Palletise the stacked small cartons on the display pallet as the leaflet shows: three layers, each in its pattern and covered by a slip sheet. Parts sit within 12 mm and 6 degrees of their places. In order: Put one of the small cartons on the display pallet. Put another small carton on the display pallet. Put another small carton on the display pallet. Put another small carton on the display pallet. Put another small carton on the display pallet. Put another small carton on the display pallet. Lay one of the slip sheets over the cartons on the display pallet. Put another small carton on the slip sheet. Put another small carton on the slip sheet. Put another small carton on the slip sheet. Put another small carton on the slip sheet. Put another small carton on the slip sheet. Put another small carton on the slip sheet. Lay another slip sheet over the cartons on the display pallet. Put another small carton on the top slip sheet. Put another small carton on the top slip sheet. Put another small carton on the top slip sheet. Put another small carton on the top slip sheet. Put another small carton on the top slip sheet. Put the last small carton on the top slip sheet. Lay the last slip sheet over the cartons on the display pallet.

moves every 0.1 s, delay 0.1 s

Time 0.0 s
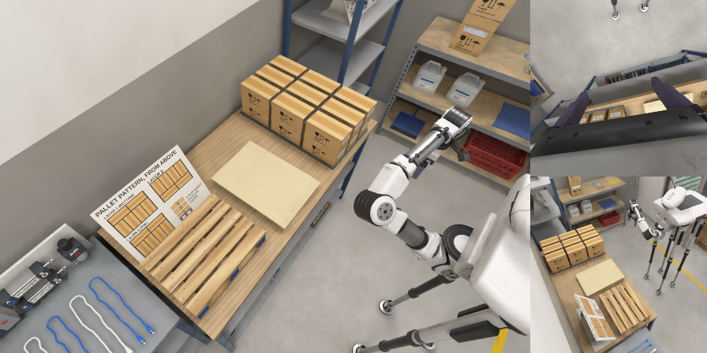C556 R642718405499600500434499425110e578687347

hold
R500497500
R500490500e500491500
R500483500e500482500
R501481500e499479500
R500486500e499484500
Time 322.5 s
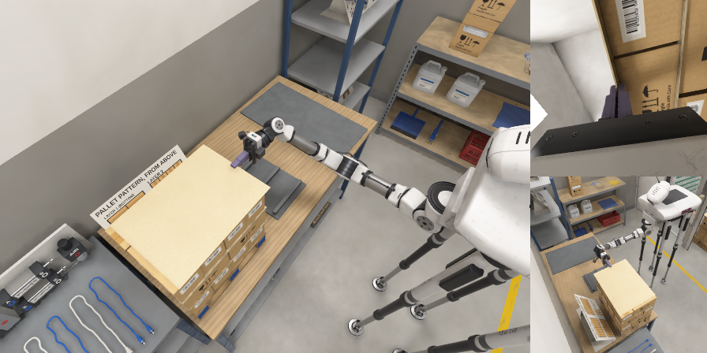C556 R475703395439500421500600500006e586750428

R500500500
hold
R501500501
R503500503
R505500507
R507498510
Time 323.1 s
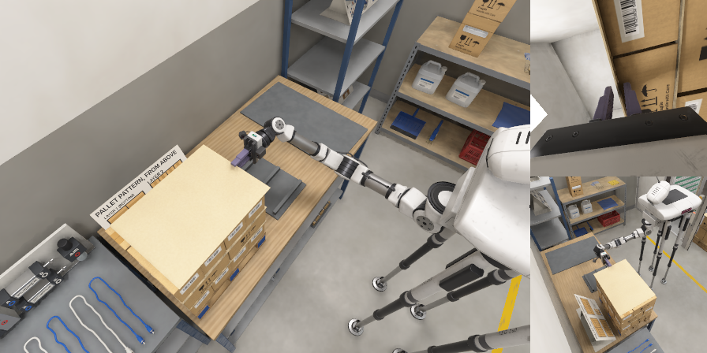C556 R476703397439500421500600500020e587750429

R507496511
R505492507
R502489502
R498492496
R495497493
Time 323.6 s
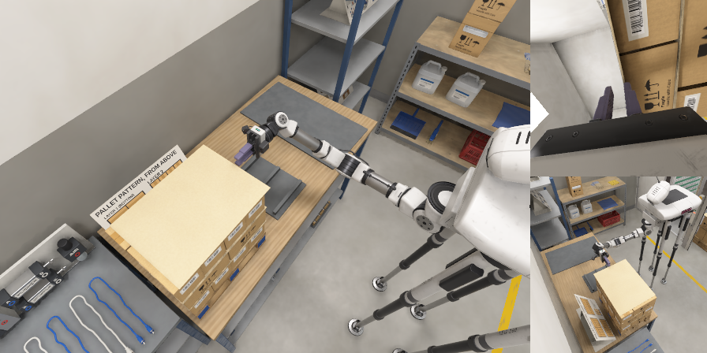C556 R478699399439500421500600500020e588749430

R493500491
R492500491
R494500492
R497500495
hold
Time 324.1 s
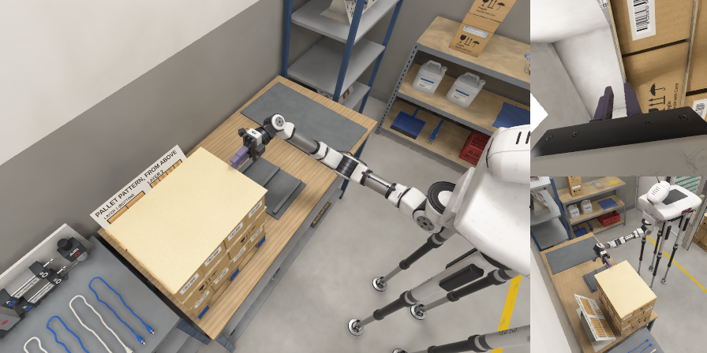C556 R475699395439500421500600500020e585748428

hold
hold
R498501497e501497502
R497500496e500496501
R500498500e500497501
R505496506
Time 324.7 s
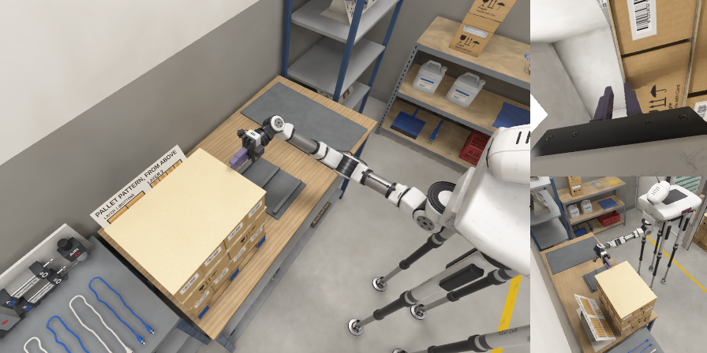C556 R474699394439500421500600500020e585747428

R510494514
R514493520500500500540
R519491526500500500540
R522490529500500500540
R521490527500500500540e514495513
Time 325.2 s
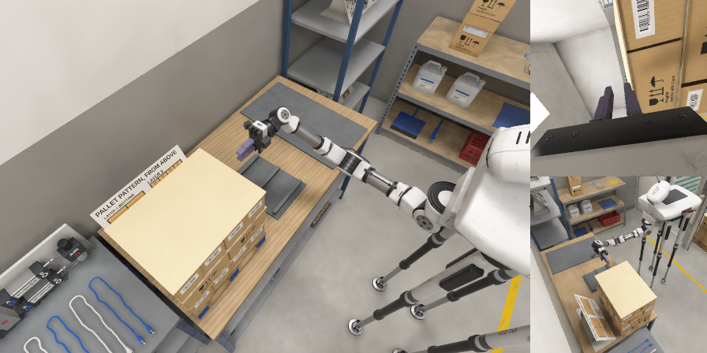C556 R481696404438500421500600500020e589747431

R516493520500500500540
R508497511500500500540
R502499504500500500540
R500500501500500500540
R500500500500500500533
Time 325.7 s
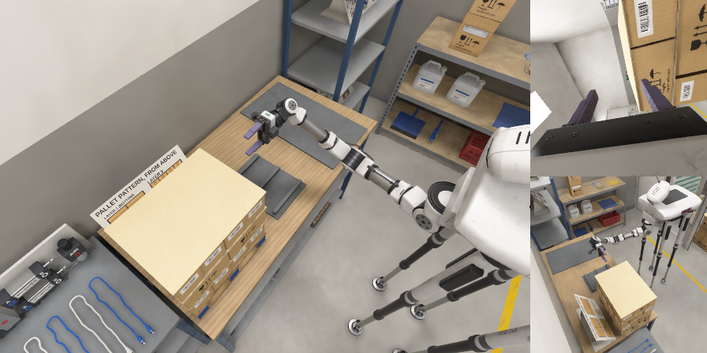C556 R486693411438500421500600500091e593745435

hold
hold
hold
hold
hold
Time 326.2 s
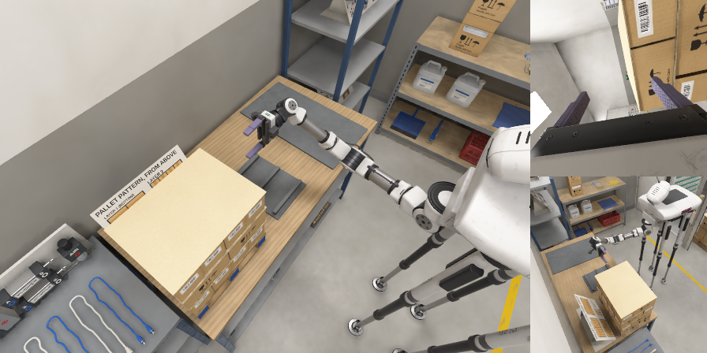C556 R486693411438500421500600500110e593745435

hold
hold
hold
hold
hold
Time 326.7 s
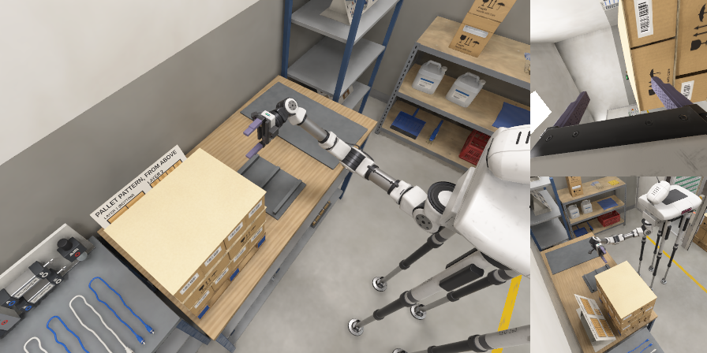C556 R486693411438500421500600500110e593745435

done
